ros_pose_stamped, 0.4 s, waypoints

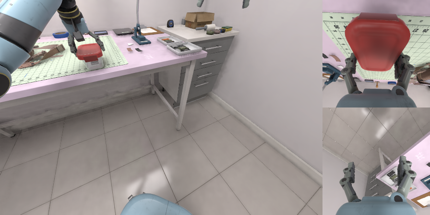R 633 1 212, -4 0 -100, 0 100 0, 104. L 553 517 55, 29 24 -93, -70 72 -3, 95. Camera 150 27 234, 66 23 -72, 33 -95 0
right_pose: {position: {x: 0.6333, y: 0.0013, z: 0.2120}, orientation: {x: 0.000, y: -1.000, z: -0.002, w: 0.018}}
right_gripper: {position: 0.1040}
left_pose: {position: {x: 0.5529, y: 0.5174, z: 0.0549}, orientation: {x: -0.371, y: 0.908, z: 0.058, w: 0.184}}
left_gripper: {position: 0.0949}

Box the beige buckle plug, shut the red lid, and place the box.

right_pose: {position: {x: 0.6332, y: 0.0012, z: 0.2119}, orientation: {x: 0.000, y: -1.000, z: -0.002, w: 0.019}}
left_pose: {position: {x: 0.5541, y: 0.5159, z: 0.0628}, orientation: {x: -0.371, y: 0.908, z: 0.058, w: 0.184}}
left_gripper: {position: 0.0855}
